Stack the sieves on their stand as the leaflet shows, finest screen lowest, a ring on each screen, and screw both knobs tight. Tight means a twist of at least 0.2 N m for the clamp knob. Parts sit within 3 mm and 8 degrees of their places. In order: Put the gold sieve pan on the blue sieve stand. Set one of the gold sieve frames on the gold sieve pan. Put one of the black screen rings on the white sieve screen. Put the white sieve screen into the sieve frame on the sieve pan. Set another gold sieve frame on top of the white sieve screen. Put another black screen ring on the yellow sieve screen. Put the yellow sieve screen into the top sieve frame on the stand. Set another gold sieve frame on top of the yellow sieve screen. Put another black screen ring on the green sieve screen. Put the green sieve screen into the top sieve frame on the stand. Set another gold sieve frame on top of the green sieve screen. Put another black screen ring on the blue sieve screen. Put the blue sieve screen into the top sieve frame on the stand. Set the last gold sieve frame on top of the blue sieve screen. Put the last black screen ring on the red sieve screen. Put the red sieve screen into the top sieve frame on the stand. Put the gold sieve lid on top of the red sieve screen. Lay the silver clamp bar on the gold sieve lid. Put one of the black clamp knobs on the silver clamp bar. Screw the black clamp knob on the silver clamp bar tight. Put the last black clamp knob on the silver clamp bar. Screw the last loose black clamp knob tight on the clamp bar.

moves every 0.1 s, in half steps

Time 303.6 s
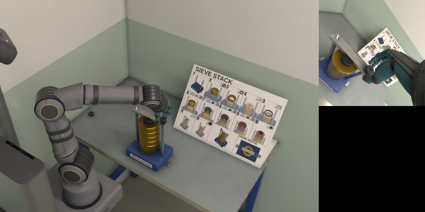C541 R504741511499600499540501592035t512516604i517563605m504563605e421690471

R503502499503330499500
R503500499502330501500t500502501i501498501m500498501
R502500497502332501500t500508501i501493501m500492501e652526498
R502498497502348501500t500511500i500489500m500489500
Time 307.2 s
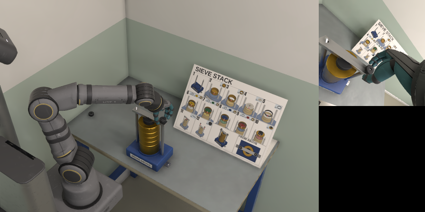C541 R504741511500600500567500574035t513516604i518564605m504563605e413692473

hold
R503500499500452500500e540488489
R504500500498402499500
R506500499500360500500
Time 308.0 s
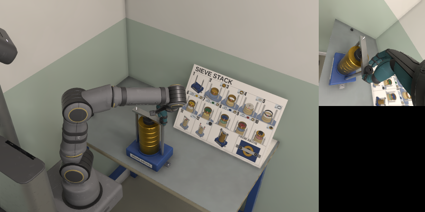C541 R505741511501600499463501593035t513516604i518564605m504563605e439689469

R503502499502342501500t500502500i500498500m500497500
R502500501502382501500t500508500i500493500m500492500
Rt500511500i500489500m500489500
Rt500502500i500499500m500499500
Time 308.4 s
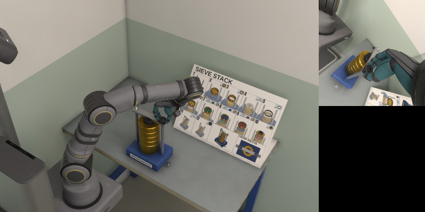C541 R505741511500600501417500556021t513522605i518556605m504555606e455693471

R500500500t501511497i500494498m500497498
Rt502523492i499488496m500495497
R500500500499506502500t503531487i499482493m500491496
R499500502500538500500
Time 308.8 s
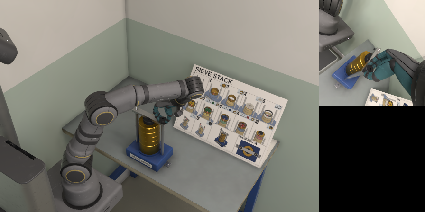C541 R505741511500600500416500555018t513524604i517555604m504555604e456694471

R499498502500576500500t503530487i500481493m500490497
R499498502500608500500
R501498503500626500500
R501498503500632500500t504530486
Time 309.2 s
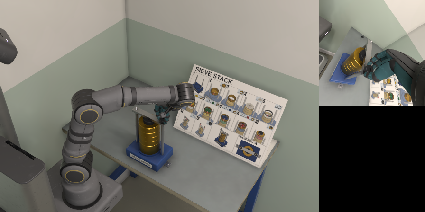C541 R505741511500600500447500585017t512524604i520554604m503554605e446691469

R502500501500634500500
R502500501500634500500e374494506
R502500501502634501500t506530487i497484494
R502500501500634500500
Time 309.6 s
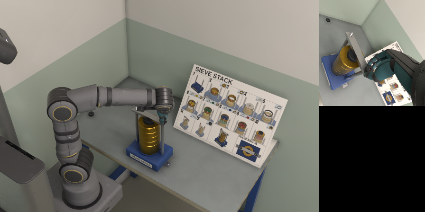C541 R505741511500600500523501597017t511524604i519554604m503554605e428689469

R502498501501626498500t506528487
R503500499501594498500e418518529
Rt506527488i499484494m501491496
R503500499t506526489
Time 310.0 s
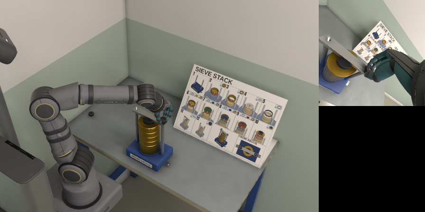C541 R505741511500600500565500576017t511525604i519554605m503554605e414691473

R503500499500510500500
hold
hold
hold
hold
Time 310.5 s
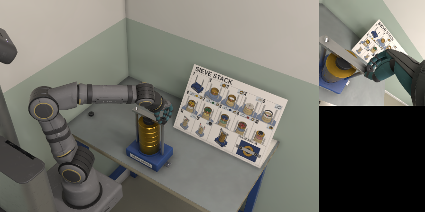C541 R505741511500600500567500574017t511525604i519554605m504555605e413691473

R503500499500532500500
R503500499500562500500t507527489
R502500501500588500500
R501500498500596500500e446538575
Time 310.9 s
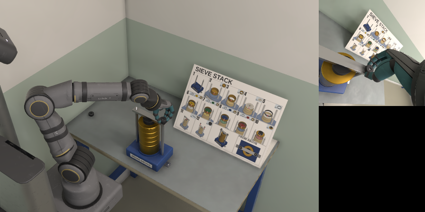C541 R505741511500600500582500557017t511525604i519554605m504555605e409693477

R503500499500574500500
R503502499500546500500t509526489
R502500497500522500500
R502500497t512526489
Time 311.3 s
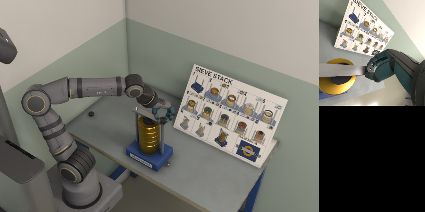C541 R505742511500600500596500529017t509525604i519554605m504556605e404697484

hold
hold
hold
R503500499500500500500
Rt512527488i497483493
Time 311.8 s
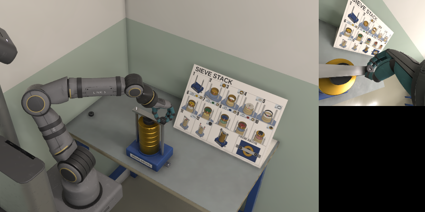C541 R505741511500600500596499527017t510525604i519554605m504555605e404697485

hold
hold
Rt511523491i499486495m500491496
Rt505510497i500493498m500496499
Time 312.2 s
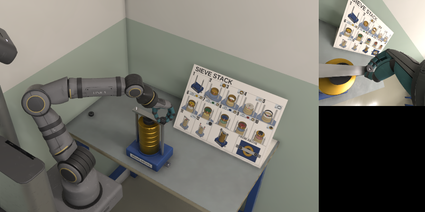C541 R505741511501600500596499528018t511524604i518555605m504555605e404697485

Rt499500500i501500500m500501500
Rt499499500i500501500m500502500
R500500500t500499500i500501500m500502500
Rt501499500i500502500m500503500
Rt501496500i500504500m500505500
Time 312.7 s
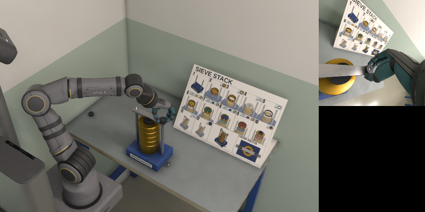C541 R505741511500600500596500527023t510522604i519557605m504557605e404697485

Rt502489500i499511500m500510500
Rt502489500i499511500
Ri499506500
Rt501497500
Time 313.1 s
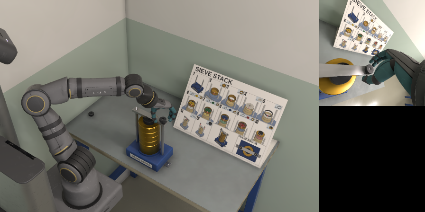C541 R505741511500600500596500527043t512512604i518568605m504567605e404697485

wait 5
R503500499
hold
hold
R503480499
R503460502
R507446523500498500500
